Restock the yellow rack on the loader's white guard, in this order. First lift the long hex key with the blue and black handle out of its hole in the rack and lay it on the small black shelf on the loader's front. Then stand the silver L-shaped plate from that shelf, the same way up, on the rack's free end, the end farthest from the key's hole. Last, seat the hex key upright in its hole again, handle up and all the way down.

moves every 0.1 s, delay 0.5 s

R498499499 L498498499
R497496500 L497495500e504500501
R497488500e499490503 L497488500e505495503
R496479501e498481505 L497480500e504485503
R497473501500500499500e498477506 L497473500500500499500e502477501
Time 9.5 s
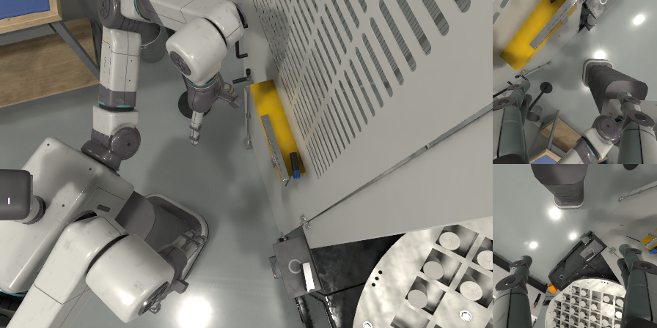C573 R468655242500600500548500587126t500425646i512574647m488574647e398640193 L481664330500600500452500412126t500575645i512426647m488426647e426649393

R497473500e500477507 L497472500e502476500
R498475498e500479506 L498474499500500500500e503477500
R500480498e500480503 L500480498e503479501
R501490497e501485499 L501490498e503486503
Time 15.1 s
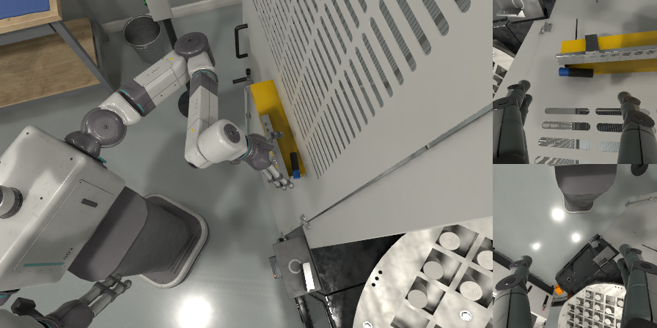C573 R434652221500600500548500587126t500425646i512574647m488574647e366628161 L526700313565575506490500600126t500575645i512426647m488426647e462694394

L497497499
R497498499
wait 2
L502507500501499495500t500498500i500502500m500502500
L506517500502499490500t500492500i500508500m500508500
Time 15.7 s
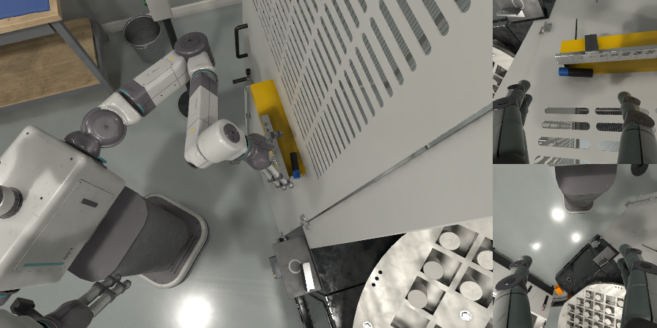C573 R433652221500600500548500587126t500425646i512574647m488574647e366628161 L526699313565575506490500600126t500575645i512426647m488426647e462694394

L508526500502499486500t500488500i500512500m500512500
L510529501502500483500t500489500i500511500m500511500
L510526501502500482500t500495500i500499500m500499500
L509520501502500482500t500495502i500504501m500504501
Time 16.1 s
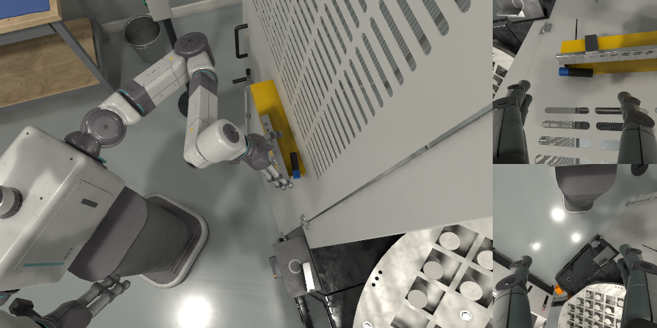C573 R433652221500600500548500587126t500425646i512574647m488574647e366628161 L526699313566575506490500600126t500575645i512426647m488426647e462694394

L508515500501501484500t500504500i500502500m500502500
L508512500501501485500t500500499
L506508500501500488500t500498498i500502499m500502499
L503505500501500492500t500497500i500501500m500501500
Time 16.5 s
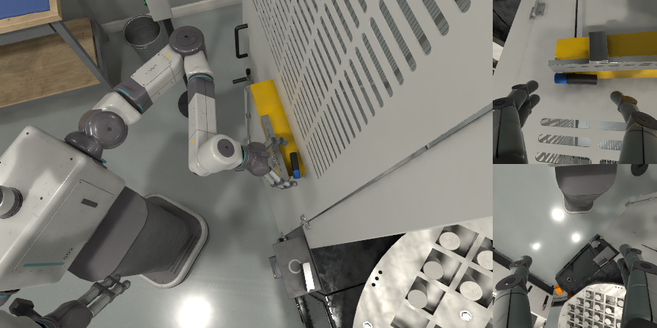C573 R433652221500600500548500587126t500425646i512574647m488574647e366628161 L530710314580560509489499599107t500562646i512439647m488439647e457693398

L501501500501500496500t500486501i500511501m500511501
Lt500499500i500501500m500501500
L498498500500500499500t500495500i500504500m500504500
Lt500505499i500496499m500496499
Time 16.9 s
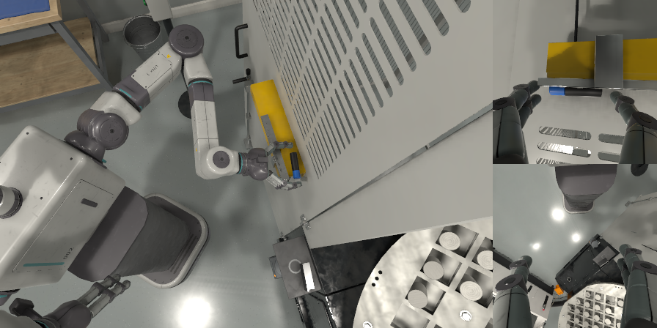C573 R433652221500600500548500587126t500425646i512574647m488574647e366628161 L535717314591541510489500599105t500563646i512440647m488440647e455693400

hold
hold
L499499499500501500500t500502500
hold
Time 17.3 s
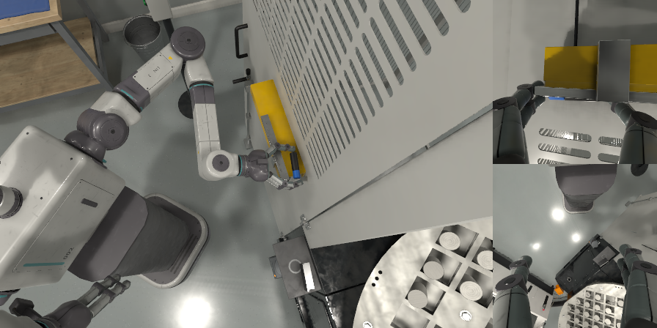C573 R433652221500600500548500587126t500425646i512574647m488574647e366628161 L536718314593536510489499599093t500555646i512445647m488445647e455695399

L498499499
hold
hold
hold
Lt500493500i500506500m500506500
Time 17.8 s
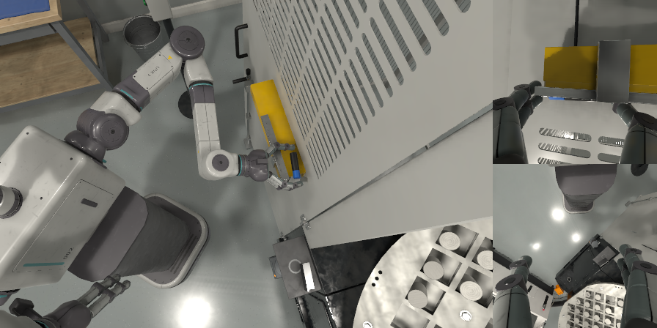C573 R433652221500600500548500587126t500425646i512574647m488574647e366628161 L536718314593536510490500599099t500559646i512443647m488443647e455694400

Lt500487500i500511500m500511500
Lt500488500i500512500m500512500
Li500510500m500510500
Lt500504500i500505500m500505500
Lt500503500
Lt500489500i500510500m500510500
Lt500472497i500523497m500523497
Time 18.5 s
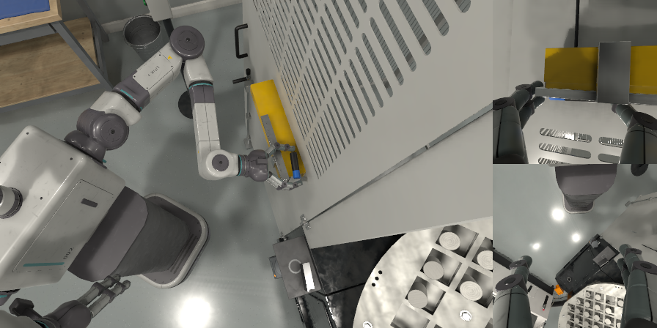C573 R433652221500600500548500587126t500425646i512574647m488574647e366628161 L536718314593536510490500599089t500553646i512448647m488448647e455694400

Lt500470495i500525496m500524496
Lt500470495i500525496m500525496
Lt500474496i500523496m500522496
Lt500477497i500521497m500520497
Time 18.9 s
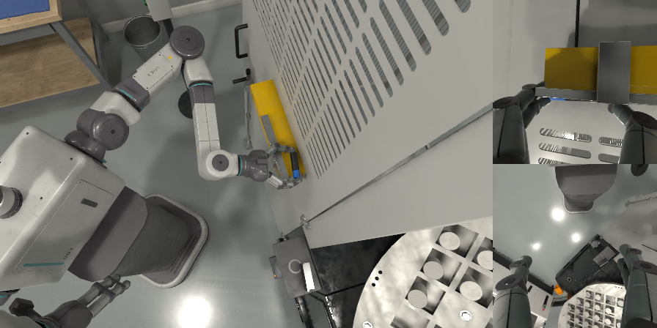C573 R433652221500600500548500587126t500425646i512574647m488574647e366628161 L536718314593536510490500599079t500551646i512456647m488456647e455694400

Lt500479498i500519498m500518498
L498492500t500481498i500517498m500516498
L498481500t500482498i500516498m500515498
L499469499t500483498i500515498
L498463499t500483499m500514498
L498460499t500484499i500514498
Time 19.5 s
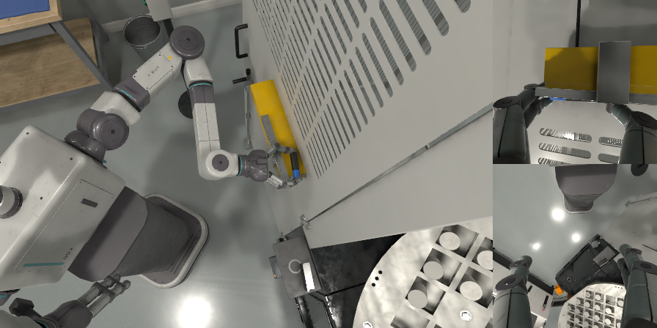C573 R433652221500600500548500587126t500425646i512574647m488574647e366628161 L536718314593536510490500599073t500548646i512458647m488459647e455694400

L498459499i500513499m500513499
L498459500t500485500m500512499
L498459500i500512499
L498459500t500486500
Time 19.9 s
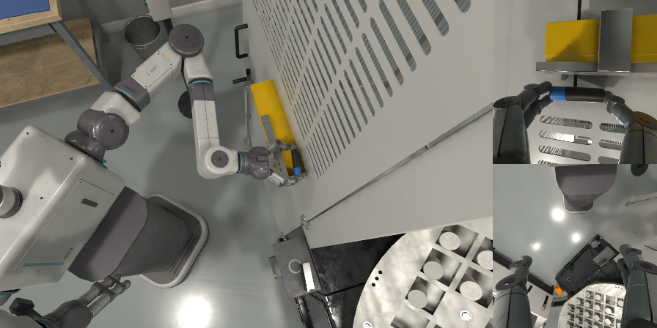C573 R433652221500600500548500587126t500425646i512574647m488574647e366628161 L536710314593536510490500599073t500549645i512458647m488459646e455693400

L498460499t500485499e512504490
L498460499
L498458499
L499460500
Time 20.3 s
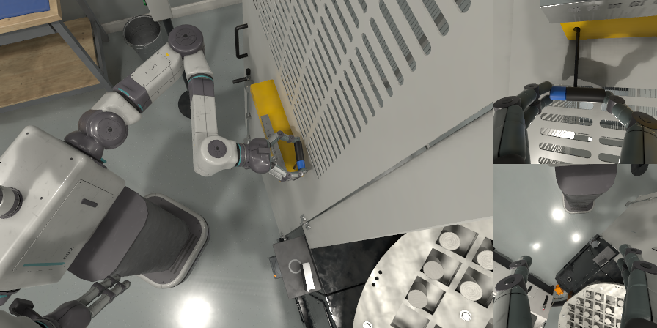C573 R433652221500600500548500587126t500425646i512574647m488574647e366628161 L536694314593536509490500599074t500549645i512459647m488459647e456692399

L498460500
L498460500
L498461499
L498467499
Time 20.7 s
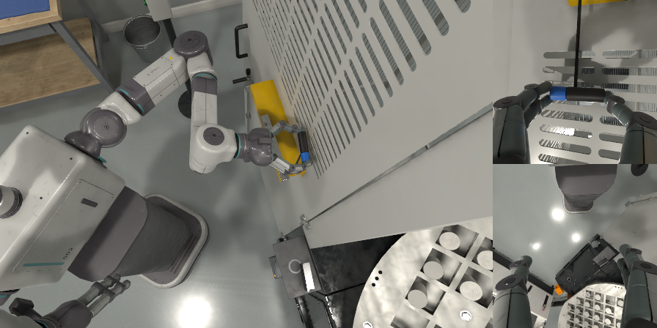C573 R433652221500600500548500587126t500425646i512574647m488574647e366628161 L536677314593536509490500600074t500549645i512459647m488459647e461694395

L498474499
L498483500
L498491500
hold
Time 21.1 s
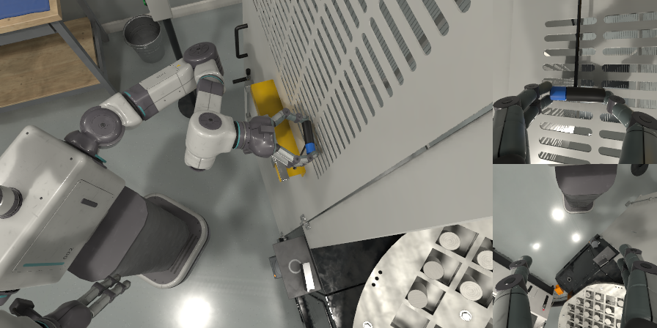C573 R433652221500600500548500587126t500425646i512574647m488574647e366628161 L536662314593536509490500599074t500549645i512458647m488459647e469696387

hold
hold
L495498486
L492498471
